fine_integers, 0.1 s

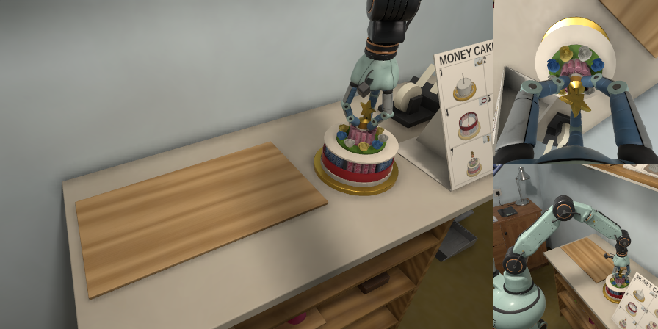R 397 -374 136, 0 0 -100, 98 -20 1, 21, tips 0 -18 146, 16 9 145, -16 9 146. Base. Camera 70 250 552, 59 -50 -63, -66 -75 -3
39725,-37389,13633,24311,19805,13,2062,0,-1843,14552,1565,888,14497,-1596,937,14553,0,0,0

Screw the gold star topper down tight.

39754,-37289,13584,28548,13032,35,568,0,-17,13585,-521,-318,13201,645,-394,13078,1,-2,1
